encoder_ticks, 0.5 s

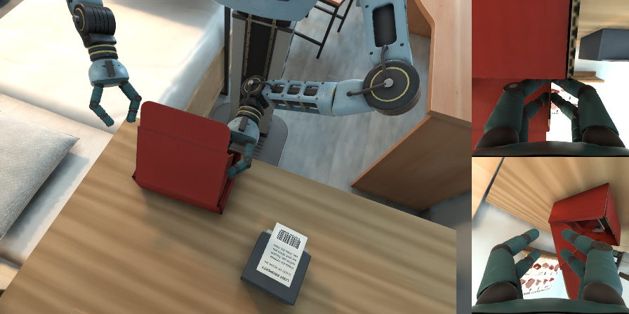R joints 55 83 -80 132 37 -25 -70, 474 -196 151, 67 46 -59, -70 66 -27, 32, tips 19 -24 131, 19 24 131, -19 24 131, -19 -24 131. L joints 70 30 -122 115 -24 -95 28, 493 88 112, 98 0 -18, -1 100 0, 0, tips 18 6 130, 19 -6 130, -19 -7 130, -19 6 130. Torso joints 717. Base. Camera 742 174 699, -44 -12 -89, -34 94 4
2674,2993,1134,3544,2471,1765,1251,32,19,-24,131,19,24,131,-19,24,131,-19,-24,131,2840,2387,662,3360,1773,972,2372,0,18,6,130,19,-6,130,-19,-7,130,-19,6,130,717,0,0,2048

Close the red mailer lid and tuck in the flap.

3003,2739,1159,3379,2946,1276,705,33,19,-25,131,19,24,131,-19,24,131,-19,-24,131,2840,2388,663,3359,1773,974,2374,0,19,-15,117,19,25,108,-19,25,108,-19,-25,109,716,0,0,2048
